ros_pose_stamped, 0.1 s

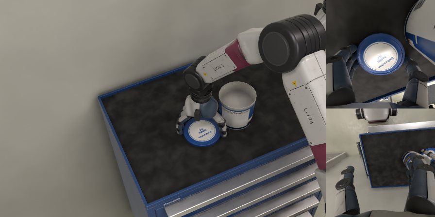R 459 26 245, 0 0 -100, 0 100 0, 126, tips 0 -75 145, 23 74 147, 0 74 147, -23 74 147. L 547 339 17, 0 0 -100, -65 -76 0, 115, tips 0 67 146, 23 -62 147, 0 -65 147, -23 -63 147. Camera -146 671 982, 64 -20 -75, -39 -92 -9
right_pose: {position: {x: 0.4593, y: 0.0262, z: 0.2451}, orientation: {x: 0.000, y: 1.000, z: 0.000, w: 0.000}}
right_gripper: {position: 0.1261}
right_thumb: {thumb_x: 0.0000, thumb_y: -0.0753, thumb_z: 0.1451}
right_index: {index_x: 0.0230, index_y: 0.0736, index_z: 0.1467}
right_middle: {middle_x: 0.0000, middle_y: 0.0736, middle_z: 0.1467}
right_ring: {ring_x: -0.0230, ring_y: 0.0736, ring_z: 0.1467}
left_pose: {position: {x: 0.5471, y: 0.3392, z: 0.0167}, orientation: {x: -0.938, y: 0.345, z: 0.000, w: 0.000}}
left_gripper: {position: 0.1145}
left_thumb: {thumb_x: 0.0000, thumb_y: 0.0671, thumb_z: 0.1460}
left_index: {index_x: 0.0230, index_y: -0.0624, index_z: 0.1469}
left_middle: {middle_x: 0.0000, middle_y: -0.0652, middle_z: 0.1469}
left_ring: {ring_x: -0.0230, ring_y: -0.0631, ring_z: 0.1468}

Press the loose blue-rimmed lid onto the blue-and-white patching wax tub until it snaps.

right_pose: {position: {x: 0.4596, y: 0.0264, z: 0.2450}, orientation: {x: 0.000, y: 1.000, z: 0.000, w: 0.000}}
left_pose: {position: {x: 0.5475, y: 0.3395, z: 0.0157}, orientation: {x: -0.938, y: 0.345, z: 0.000, w: -0.001}}
left_gripper: {position: 0.0987}
left_thumb: {thumb_x: 0.0000, thumb_y: 0.0608, thumb_z: 0.1466}
left_index: {index_x: 0.0230, index_y: -0.0575, index_z: 0.1476}
left_middle: {middle_x: 0.0000, middle_y: -0.0592, middle_z: 0.1479}
left_ring: {ring_x: -0.0230, ring_y: -0.0591, ring_z: 0.1477}
